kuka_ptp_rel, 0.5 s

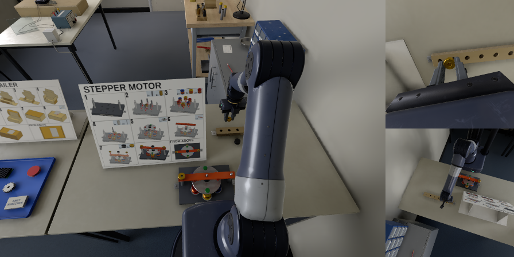R joints 8 51 76 0 52 -18, 569 -67 93, 0 0 -100, 17 -98 0, 25. Torso joints 590. Base. Head -3 53. Camera 16 149 758, 60 -4 -80, -6 -100 0

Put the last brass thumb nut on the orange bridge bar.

PTP_REL {A1 -0.79, A2 -14.72, A3 23.19, A4 -0.39, A5 -8.07, A6 -17.83}
GRIP(14.9)
